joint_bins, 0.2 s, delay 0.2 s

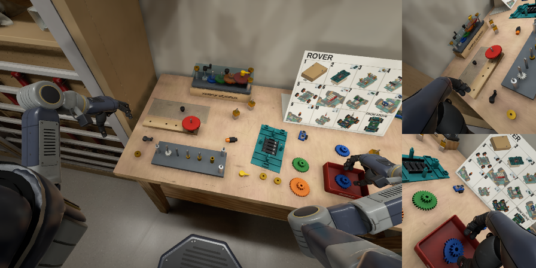R joints 13 31 48 80 12 -89 -71, 468 -448 63, 0 0 -100, 97 22 0, 39, tips 15 20 124, 24 74 126, 7 74 125, -10 40 66, -21 39 59. L joints 79 37 -51 98 57 -90 -36, 439 387 164, 0 0 -100, -90 43 0, 90, tips 15 6 124, 24 -99 125, 7 -99 125, -10 -40 66, -21 -39 59. Torso joints 655. Base. Head 12 55. Camera 103 15 685, 56 12 -82, 21 -98 0

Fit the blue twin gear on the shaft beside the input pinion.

135 144 121 104 121 135 127 105 128 128 128 128 128 128 128 128 128 128 128 128 128 128 128 128 128 128 128 128 128 128 239 128 128 128 128 128 128 128 128 128 128 128 128 128 128 128 128 128 128 128 128 128
